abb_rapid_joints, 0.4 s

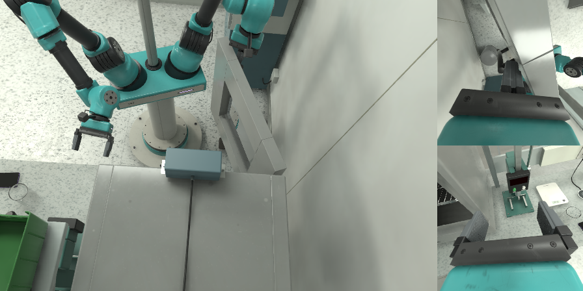R joints 0 7 139 -138 55 -44, 553 -317 356, 83 -46 -32, -47 -88 7, 94. L joints -25 0 92 -10 83 -10, 450 236 542, 15 -23 -96, -57 -81 11, 0. Camera 1086 -116 1363, -38 20 -90, 31 95 8
T_ROB_R: MoveAbsJ [0.2,7.0,139.0,-138.3,54.6,-44.2], vmax, fine, tool0;
T_ROB_R: g_MoveTo 94.0;
T_ROB_L: MoveAbsJ [-25.0,-0.3,92.4,-9.5,82.8,-10.2], vmax, fine, tool0;
T_ROB_L: g_MoveTo 0.0;

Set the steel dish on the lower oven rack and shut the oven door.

T_ROB_R: MoveAbsJ [0.2,7.0,139.0,-138.4,54.5,-44.2], vmax, fine, tool0;
T_ROB_L: MoveAbsJ [-35.6,3.0,95.0,-9.9,75.4,0.5], vmax, fine, tool0;
